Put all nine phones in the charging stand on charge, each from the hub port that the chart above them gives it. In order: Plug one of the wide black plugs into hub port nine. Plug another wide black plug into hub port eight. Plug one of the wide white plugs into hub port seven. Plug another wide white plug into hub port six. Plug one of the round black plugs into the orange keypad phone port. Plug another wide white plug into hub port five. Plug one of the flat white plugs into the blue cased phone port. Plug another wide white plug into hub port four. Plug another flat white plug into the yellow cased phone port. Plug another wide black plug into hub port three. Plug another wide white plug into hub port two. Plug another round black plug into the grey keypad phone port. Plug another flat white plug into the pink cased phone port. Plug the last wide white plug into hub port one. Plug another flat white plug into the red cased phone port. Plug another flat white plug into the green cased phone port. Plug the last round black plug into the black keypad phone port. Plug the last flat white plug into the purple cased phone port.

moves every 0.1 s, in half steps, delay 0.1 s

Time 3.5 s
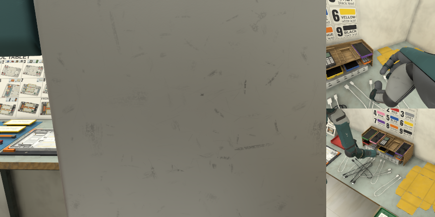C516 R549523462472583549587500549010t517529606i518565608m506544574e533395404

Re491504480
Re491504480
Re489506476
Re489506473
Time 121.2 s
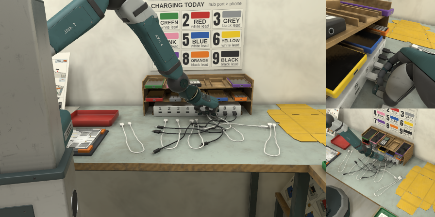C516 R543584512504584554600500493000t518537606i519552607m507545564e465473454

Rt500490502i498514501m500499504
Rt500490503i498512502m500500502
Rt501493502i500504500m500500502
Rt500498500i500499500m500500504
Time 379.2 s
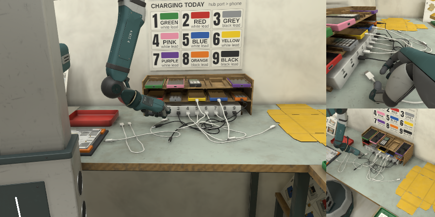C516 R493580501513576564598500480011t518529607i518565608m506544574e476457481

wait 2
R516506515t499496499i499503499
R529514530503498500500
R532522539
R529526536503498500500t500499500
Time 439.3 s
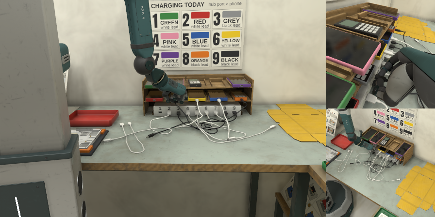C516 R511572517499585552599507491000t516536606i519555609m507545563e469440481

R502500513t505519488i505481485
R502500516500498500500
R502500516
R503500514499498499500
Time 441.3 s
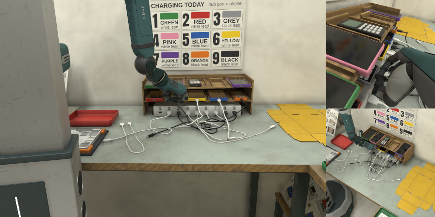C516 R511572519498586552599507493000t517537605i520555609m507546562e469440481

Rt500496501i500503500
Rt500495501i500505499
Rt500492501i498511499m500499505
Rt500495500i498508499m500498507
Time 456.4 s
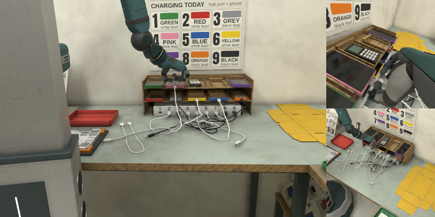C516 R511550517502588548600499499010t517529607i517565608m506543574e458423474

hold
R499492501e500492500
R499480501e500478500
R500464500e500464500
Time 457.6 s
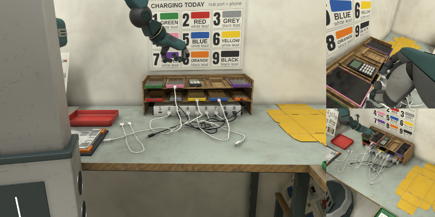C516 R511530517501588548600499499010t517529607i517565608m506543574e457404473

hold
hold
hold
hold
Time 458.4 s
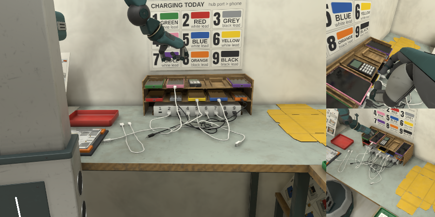C516 R508531515501588548600499499009t517530606i518564607m506543574e458401474

R430552464497496500500t501508497i501492497m500500498
R424558458496496502500t500498501i500500501m500500501
R419562457t501504498i501494498m500500498
R421564456499498501500t500497501i500500501m500500501
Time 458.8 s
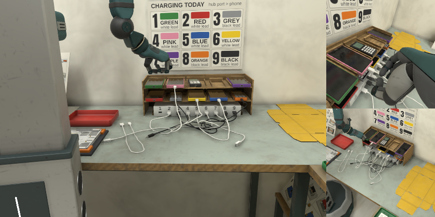C516 R493542507499589546600500502001t518535605i519559606m506543573e463407478

R422564454497496500500t500498502i500502502m500500501
R425564454
R429564455499498501500
R431568454499500501500
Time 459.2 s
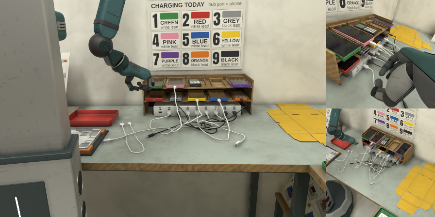C516 R476556497498590545600500504003t518533606i519560608m506543574e470424483

R433570451
R439568451500502500500
R443564455500504500500
R455552463
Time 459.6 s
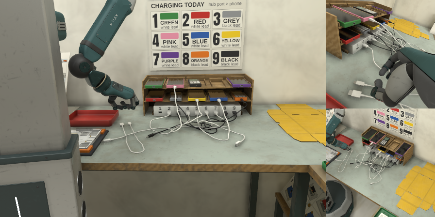C516 R463571487499590544600500503004t518533607i519560608m506543574e477449486

R468538473500502500500
R484520485
R496506496
hold
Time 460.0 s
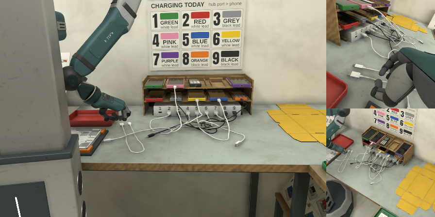C516 R457578482499590544600500501004t518533607i519560608m506543574e478464485

hold
R500500500
hold
hold
R501500499
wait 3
R507512513500498500500
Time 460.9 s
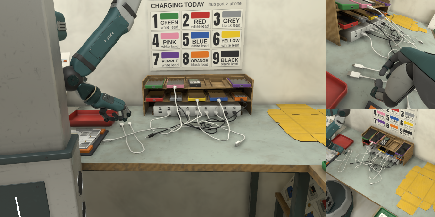C516 R457578482499590544600500501004t518533607i519560608m506543574e478464485

R516526526500494500500
R518534533499492501500
R518536533499492501500
R512534522
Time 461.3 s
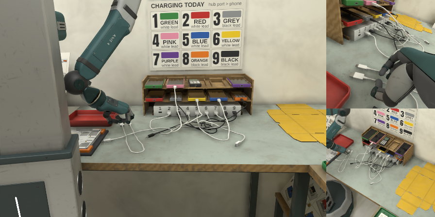C516 R459582486497590544600501505004t518533607i519560608m506543574e476465487

R505530510500498500500
R500518503
hold
Ri499501500
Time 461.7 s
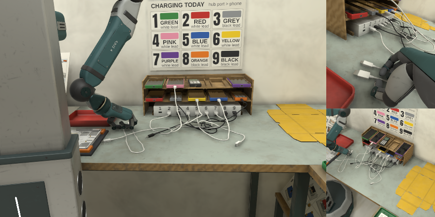C516 R461588490496590544600501507004t518533606i519560608m506543574e475468489

hold
Rt499500500
R500502500500500500500
Rt499503500i500498501
Rt499505501i500496501
Rt500504500
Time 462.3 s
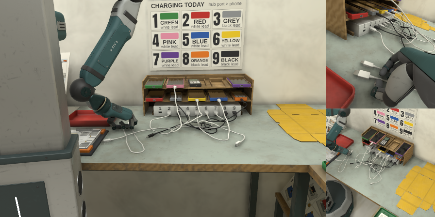C516 R461588490496590544600500507004t518533606i518560607m506543574e475468489

Ri500495500
R497502500t500502500i501495500
R499488499i501495500
R501472499i501495500
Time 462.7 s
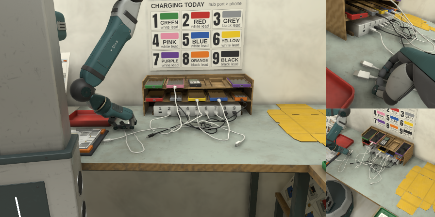C516 R461588490497590544600500507000t518538606i518557608m506543574e475468489

R514468505500502500500t500503500i501495499
R526474511503504500500t500504500i500495499
R536486517503504500500t500504500
R543494521503504500500t500501499i500500499
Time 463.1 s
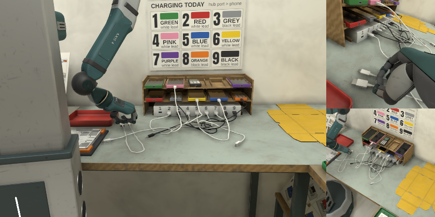C516 R464583491497590544600500506000t517540607i519551608m506543574e476461488

R549498524503504500500t501507496i501494496m500500499
R553500525503506500500t502514490i503487490m500500497
R553508525t504520485i505482485
R549518524501504501500i504483486m500500497
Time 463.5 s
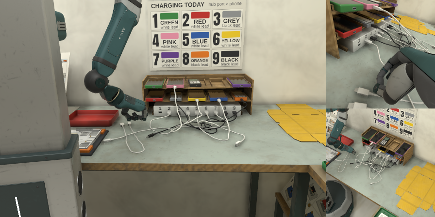C516 R474582496499589546600500502000t517541606i519550608m506543573e476456487

R536526517m500500497
R522532509m500500497
R510524504i504482486m500500497
Rt503520486m500500497
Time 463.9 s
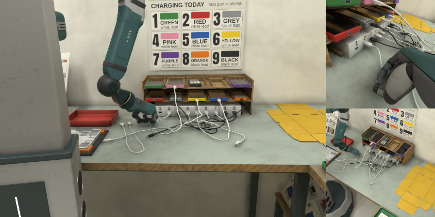C516 R482586500499588547600501500000t517541606i519550607m507543569e477458487

Rm500500497
Rm500500497
hold
Rm500501498
hold
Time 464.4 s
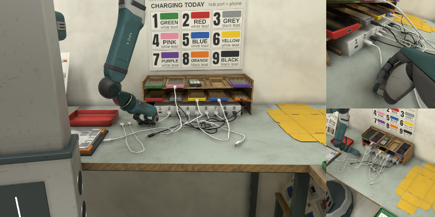C516 R483588500499588547600501500000t517541606i520550607m507544564e477459486

Rm500501499
Rm500501499
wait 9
R497482497t503517488i504484488m500500501
R496464493t501508494i501494494m500499505
R484462488t500496500i499506499m500498506
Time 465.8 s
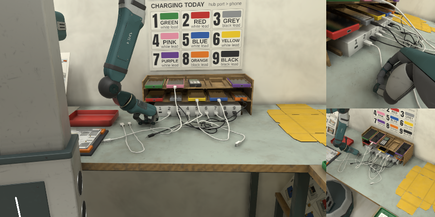C516 R483587500499589546600501500000t517541606i519550607m507545563e477458486

R468470484t500492501i498511500m500500508
R457482482500496500500m500500506
R448490479499494499500t500495500i498506501m500500505
R444494478497494500500t500498500m500500502
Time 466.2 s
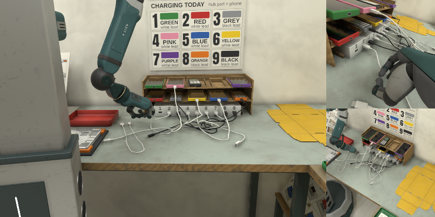C516 R477580496499589546600501501002t518535607i519559607m507544571e477453486

R443496476499494501500m500500502
R441496475499494501500
R438494475499494499500
R447494478499494499500
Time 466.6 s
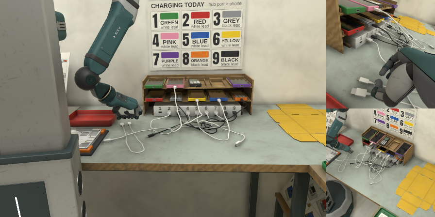C516 R464579491497590544600501505004t517533607i518561607m507544574e476458489

R460496484499494501500
R477498492
hold
hold
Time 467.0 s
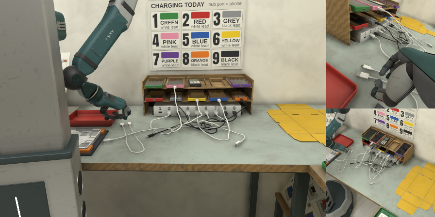C516 R456578487495590543600501509004t517533607i518561607m507544574e474462490

hold
R510512512499498499500
R519524526499494499500
R522532532499494499500
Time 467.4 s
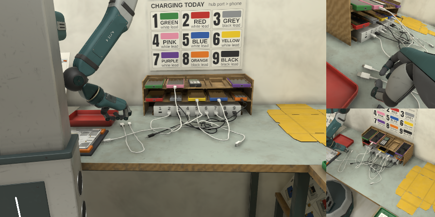C516 R456579488495590543600500510004t517533607i518561607m507544574e474462491

R519536529499494499500
R510536518499496499500
R503530508
R501516501500498500500
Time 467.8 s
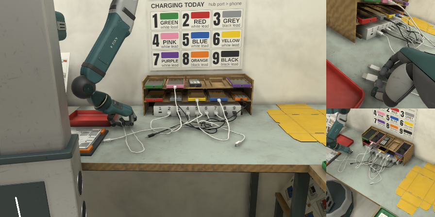C516 R460587494494590542599500514004t517533607i518561607m507544574e472465493

R501510501
Rt499498503
Rt499497504
hold
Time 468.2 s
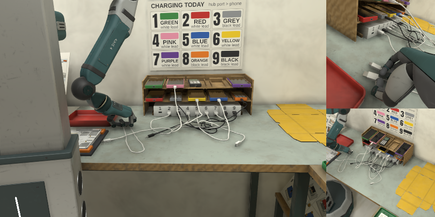C516 R460588494494590542599500515003t518535603i518561607m507544574e472467493

Rt499496505i500500501
R506504500
R507500498500502500500t499495506
R504504498
R503508500t499496505
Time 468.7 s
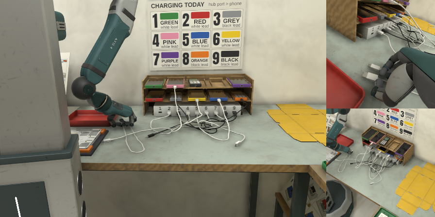C516 R460587494494590542599500514004t518534605i518561608m507544574e472466493

R503510500
hold
Rt498495505
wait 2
R504506501t498491505i500502500
R503504503
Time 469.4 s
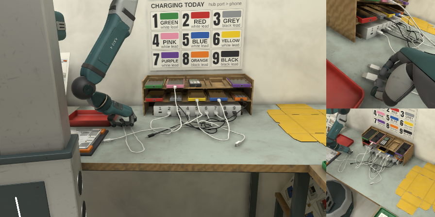C516 R460587494494590543599500514004t518534606i518561608m507544574e472466493

R501504501499498499500t498491504i500502499
R503506500t499492504
R501504499t501500499
R500508497t501501498
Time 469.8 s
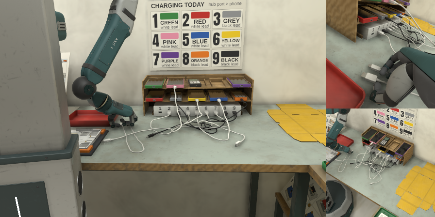C516 R460587495494591542599499515012t516527609i518563608m507544574e472466493

Rt501502498
Rt500502499
Rt499503499i499500501
R500504500
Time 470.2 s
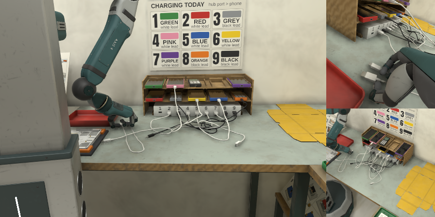C516 R460588494495591542599499515011t518528607i518563607m507544574e472467493

Ri499501502
Rt500502499i500499502
Rt500504500i500496501
Rt500504500
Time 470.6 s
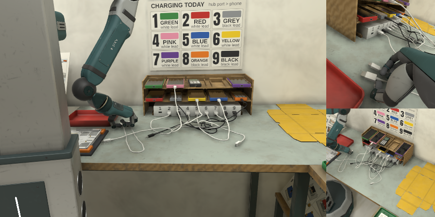C516 R461588494495591542599499515007t517531606i518562607m507544574e472467493

Rt500504500i500496500
Ri500496501
Rt500502500i500496501
Rt500497500i500496500
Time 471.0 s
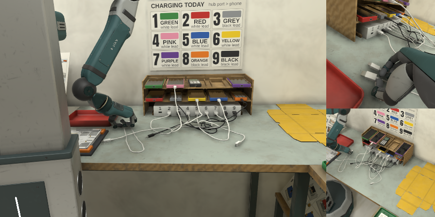C516 R461588494495591542599499515000t517535606i518557607m507544574e472467493

Ri501495500
Ri501495499
Ri501495499
Ri500495499
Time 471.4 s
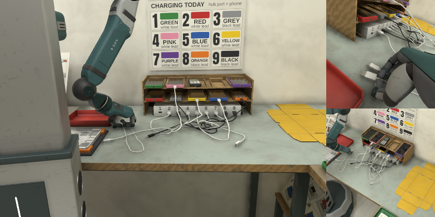C516 R461588494495591542599499515000t517533606i519553608m507544574e472467493

Ri500496499
Rt501501500i500499500
Rt501505499i501497498m500500498
Rt501504499
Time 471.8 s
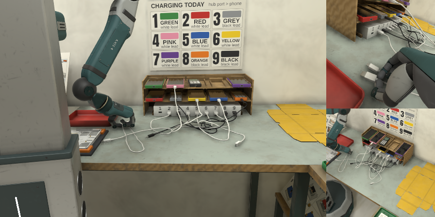C516 R461588494495591542599499515000t517533606i519550607m507544574e472467493

Rt500504498m500500497
Rt500505498i500495497
Rm500500498
Rt500506498i501494497
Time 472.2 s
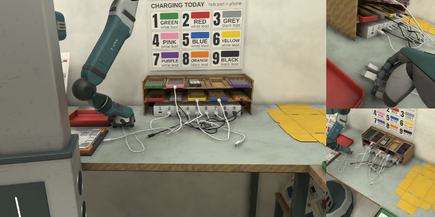C516 R460588494495591542599499515000t518535606i520551608m507544572e472467493

hold
Rt501507497i502493496m500500499
hold
Rt501508496i502492495m500500498
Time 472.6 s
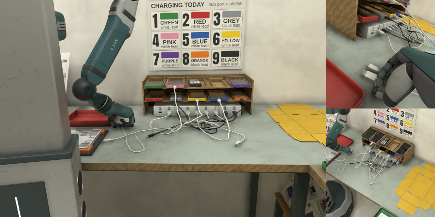C516 R460588494495591542599499515000t518535606i519550608m507544570e472467493

R501500499
R500494497500502503500t501510495i502491494
R498488496i502490494
R498486496500502500500t501511494i502490493m500500498
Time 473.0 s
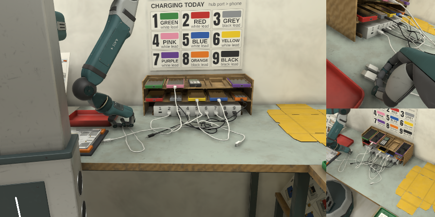C516 R461588494494591542599500514000t518535606i519550608m507544569e472466493

R500484497t501511495m500500497
R500482497
R500486497m500500497
hold
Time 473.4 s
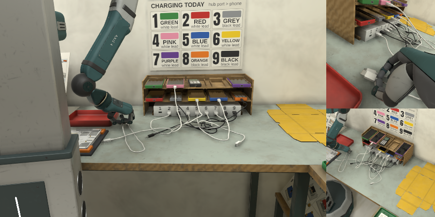C516 R460584493495591542599500514000t518535607i520550608m507544566e473463492

hold
R516486507501504501500m500501498
R532472513501506501500
R549476521503508503500
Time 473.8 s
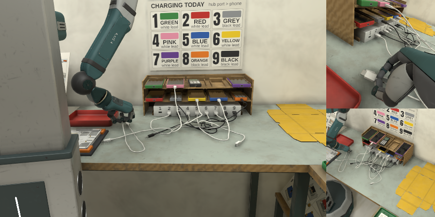C516 R462583494495590542599500512000t518535607i520550608m507544564e473461492

R562486531503510506500
R575492537503512506500
R583496540503512506500t501512493i502489492
R586504537503512506500t501514492i502487491
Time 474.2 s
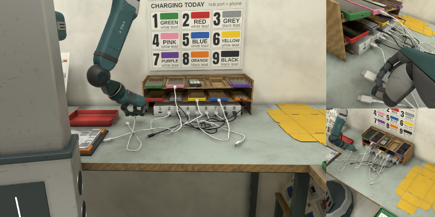C516 R475579500495589545600503505000t518535607i520550608m507545563e474450490

R583512531503512506500t502516491i503486489
R566520526t502518489i504484487
R545524523501504501500t502520487i504482485
R522518512
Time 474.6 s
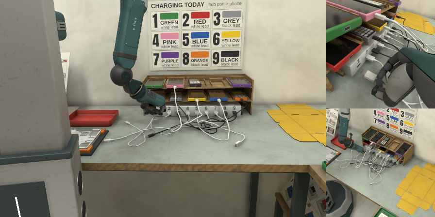C516 R491581507495588547600507498000t518535607i519550608m507545563e476447487

Rt503521487
Rt503521486i505481484
R501498499t503522486
hold
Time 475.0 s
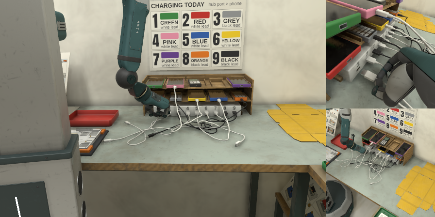C516 R494584509495588548600507497000t518535607i519550608m507545563e476449487

R504502501496498502500
R509506505493498504500
R510504507493498504500
R507504507494496503500
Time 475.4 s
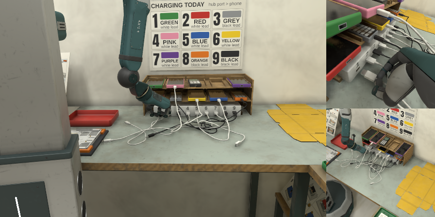C516 R495584509494589546600508498000t518536607i519550609m507545563e476449487

R507502507494496503500
R504502507
hold
hold
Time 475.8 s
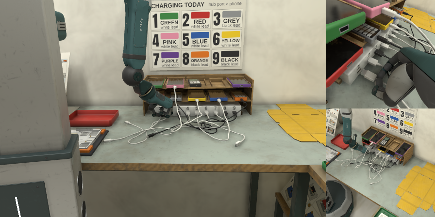C516 R496585511490590542599511500000t518536607i519550609m507545563e476448487

hold
R500502503499496499500
R500502503497494497500
R500502503
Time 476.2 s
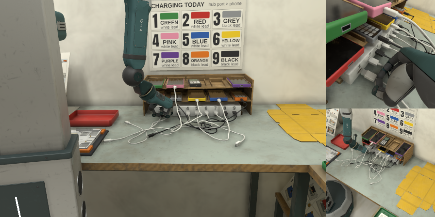C516 R496585511490590541599510501000t518536607i519550609m507545563e476448487

R500500506499498499500
R500500506
R500500506500498500500
R499500507
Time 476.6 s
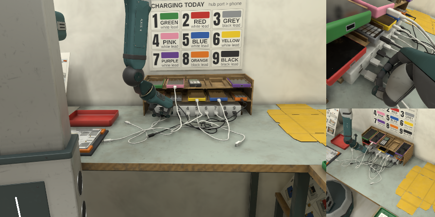C516 R497585512490591541599510503000t518536607i519550609m507545563e475448488

R499498507
R496496507499498501500
R495494509
R495496509500498500500
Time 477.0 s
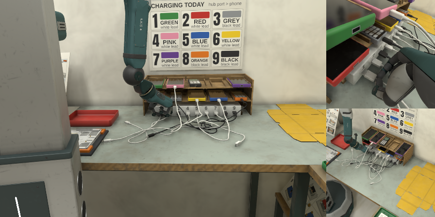C516 R496585513489591540599510504000t517536607i519550609m507545563e475447488

R496498510
hold
hold
hold
